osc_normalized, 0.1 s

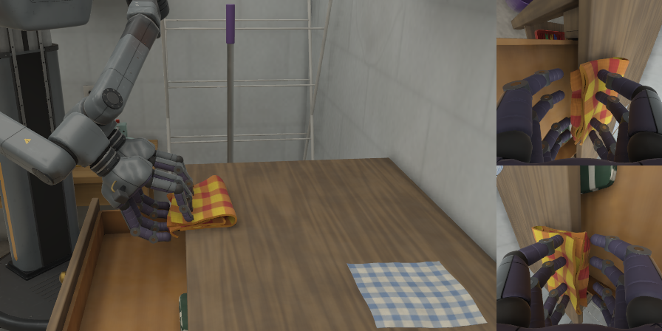R 743 -181 783, 49 48 -73, -52 -51 -68, 45, tips 22 -35 175, 22 29 174, -22 29 174, -22 -35 175. L 660 -98 781, 48 48 -73, 52 52 68, 57, tips 22 40 176, 22 -37 175, -22 -37 175, -22 41 175. Camera 1467 -867 1314, -57 73 -38, 79 61 1

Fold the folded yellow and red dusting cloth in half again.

[-0.004, -0.002, 0.009, -0.044, 0.045, -0.002, 0.66, 0.000, 0.000, 0.000, 0.000, 0.013, 0.010, 0.000, 0.014, 0.011, 0.000, -0.013, 0.011, -0.004, -0.004, 0.008, -0.046, 0.041, -0.001, 0.55, 0.000, 0.000, 0.000, 0.000, 0.006, 0.001, 0.000, 0.006, 0.001, 0.000, 0.000, 0.000]
